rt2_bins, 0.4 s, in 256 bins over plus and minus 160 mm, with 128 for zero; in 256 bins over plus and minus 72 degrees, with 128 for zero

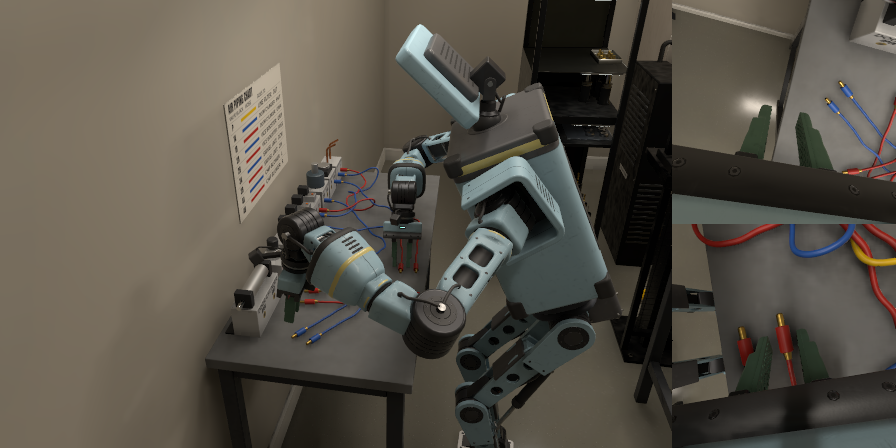R 312 -40 19, -3 42 -91, 100 9 0, 28. L 486 446 187, 17 0 -99, 2 -100 0, 28. Base. Camera 148 1340 916, 22 -85 -48, -97 -23 -4

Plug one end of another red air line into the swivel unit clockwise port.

0 128 128 125 128 128 127 254 128 128 128 128 128 128 189 128 128 128
